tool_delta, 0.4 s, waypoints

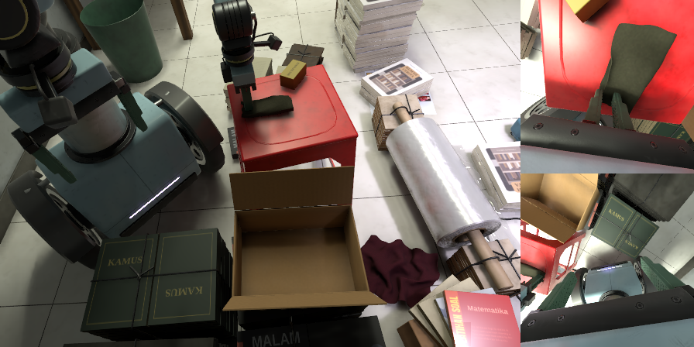R -259 326 288, 0 100 0, -69 0 -72, 110. L -90 544 595, 0 100 -4, 16 -4 -99, 18. Camera 979, -9 82 57, 99 11 0

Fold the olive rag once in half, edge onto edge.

R500500500 L499497502511500500508
